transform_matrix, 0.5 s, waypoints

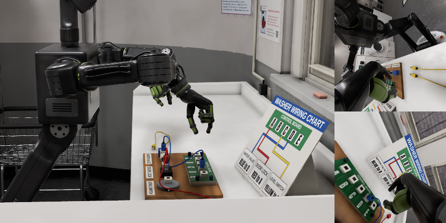R 473 -99 1027, 10 -37 -93, 97 26 0, 15, tips 15 26 124, 15 68 125, 6 44 74, -10 40 66, -21 39 60. L 344 320 1033, 40 -41 -82, 72 69 0, 17, tips 15 -24 125, 15 -70 126, 7 -43 74, -10 -40 66, -22 -39 59. Base. Camera 376 -1820 1478, -1 98 -22, 100 1 0
right matrix: -0.243 0.965 0.096 0.473 0.893 0.261 -0.366 -0.099 -0.378 -0.003 -0.926 1.027; gripper: 0.015; thumb: 0.015 0.026 0.124; index: 0.015 0.068 0.125; middle: 0.006 0.044 0.074; ring: -0.010 0.040 0.066; little: -0.021 0.039 0.060
left matrix: -0.570 0.719 0.396 0.344 0.591 0.695 -0.410 0.320 -0.570 0.001 -0.822 1.033; gripper: 0.017; thumb: 0.015 -0.024 0.125; index: 0.015 -0.070 0.126; middle: 0.007 -0.043 0.074; ring: -0.010 -0.040 0.066; little: -0.022 -0.039 0.059
base: 0.000 0.000 0.000

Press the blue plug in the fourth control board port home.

right matrix: -0.075 0.997 0.032 0.475 0.924 0.082 -0.373 -0.099 -0.374 0.002 -0.927 0.977; gripper: 0.016; middle: 0.007 0.044 0.075; little: -0.021 0.039 0.059
left matrix: -0.570 0.720 0.397 0.344 0.592 0.694 -0.410 0.320 -0.570 0.001 -0.821 1.033; thumb: 0.016 -0.024 0.125; middle: 0.007 -0.043 0.075; little: -0.021 -0.039 0.059
